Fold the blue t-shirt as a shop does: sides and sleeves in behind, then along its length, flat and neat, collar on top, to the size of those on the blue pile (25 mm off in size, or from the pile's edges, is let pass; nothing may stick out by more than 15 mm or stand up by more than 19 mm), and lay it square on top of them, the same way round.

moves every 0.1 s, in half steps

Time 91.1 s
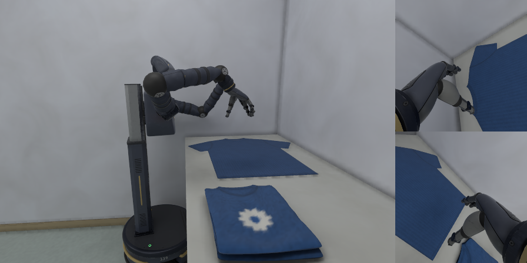C513 R549537502500600500597500524096t515488623i521606624m504606625r487607622l472604602e459499453 L572545625500600500403500476096t515512623i521394624m504394625r487393622l472396602e507554657

hold
E490497
E464489
E431478
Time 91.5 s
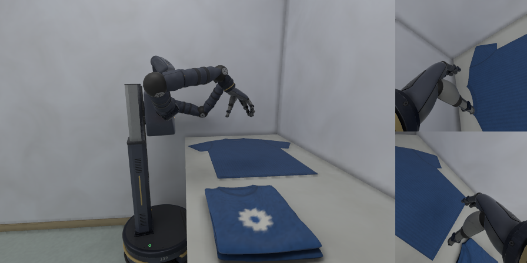C513 R549537502500600500597500524096t515488623i521606624m504606625r487607622l472604602e459499453 L572545625500600500403500476096t515512623i521394624m504394625r487393622l472396602e507554657

E404469
E393465
E403469
E432478
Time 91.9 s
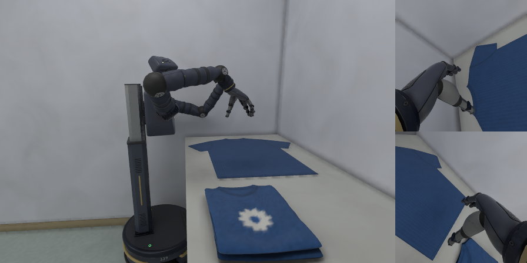C513 R549537502500600500597500524096t515488623i521606624m504606625r487607622l472604602e459499453 L572545625500600500403500476096t515512623i521394624m504394625r487393622l472396602e507554657

hold
hold
hold
hold
hold
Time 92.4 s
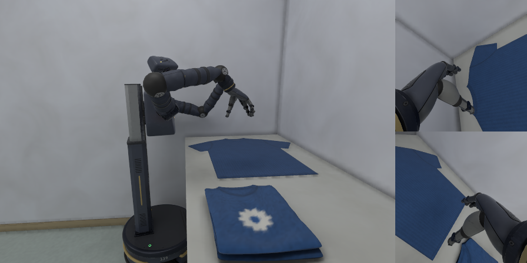C513 R549537502500600500597500524096t515488623i521606624m504606625r487607622l472604602e459499453 L572545625500600500403500476096t515512623i521394624m504394625r487393622l472396602e507554657

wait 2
E488498
E462493
E429487
E405483
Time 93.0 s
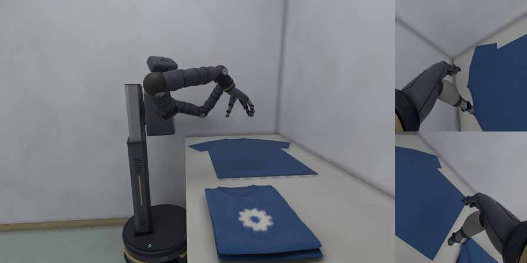C513 R549537502500600500597500524096t515488623i521606624m504606625r487607622l472604602e459499453 L573545625500600500403500476096t515512623i521394624m504394625r487393622l472396602e507554657

E398482
E413484
E444490
hold
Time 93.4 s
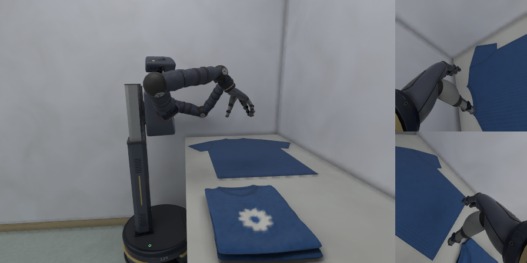C513 R549537502500600500597500524096t515488623i521606624m504606625r487607622l472604602e459499453 L572545625500600500403500476096t515512623i521394624m504394625r487393622l472396602e507554657

hold
hold
hold
hold
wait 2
